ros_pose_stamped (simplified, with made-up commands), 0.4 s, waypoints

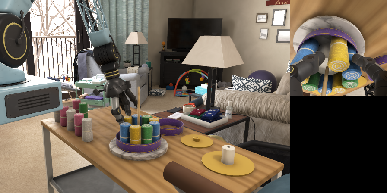R 543 2 112, 12 -25 -96, 91 42 0, 54, tips 0 -40 176, 30 119 162, 0 38 178, -30 124 157. Camera -226 -736 473, 75 61 -24, 64 -77 1
pose: {position: {x: 0.5435, y: 0.0021, z: 0.1120}, orientation: {x: 0.532, y: 0.835, z: -0.074, w: 0.119}}
gripper: {position: 0.0541}
thumb: {thumb_x: 0.0000, thumb_y: -0.0399, thumb_z: 0.1759}
index: {index_x: 0.0303, index_y: 0.1189, index_z: 0.1620}
middle: {middle_x: 0.0000, middle_y: 0.0375, middle_z: 0.1778}
ring: {ring_x: -0.0303, ring_y: 0.1243, ring_z: 0.1572}

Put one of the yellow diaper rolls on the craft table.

pose: {position: {x: 0.5431, y: 0.0019, z: 0.1123}, orientation: {x: 0.532, y: 0.835, z: -0.074, w: 0.119}}
gripper: {position: 0.0436}
thumb: {thumb_x: 0.0000, thumb_y: -0.0348, thumb_z: 0.1759}
index: {index_x: 0.0303, index_y: 0.1244, index_z: 0.1565}
middle: {middle_x: 0.0000, middle_y: 0.0325, middle_z: 0.1778}
ring: {ring_x: -0.0303, ring_y: 0.1244, ring_z: 0.1571}
